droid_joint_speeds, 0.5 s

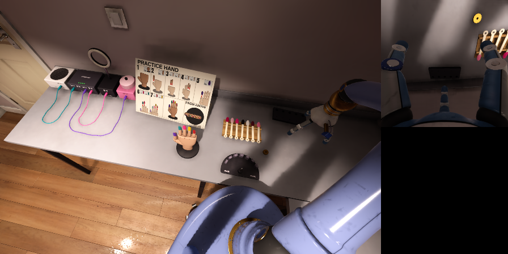R joints 17 43 18 88 -16 50 -69, 593 -39 179, 4 1 -100, 25 97 2, 142, tips 0 -82 147, 71 41 147, -71 41 147. Torso joints 598. Base. Head 33 59. Camera -4 188 826, 43 28 -86, 55 -84 0

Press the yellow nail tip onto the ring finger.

[0.01, -0.05, 0.00, 0.02, 0.01, 0.08, 0.00, 0.00, 0.000, 0.000, 0.000, 0.000, 0.000, 0.000, 0.000, 0.000, 0.000, 0.000, 0.000, 0.000, 0.000, 0.00, 0.00]
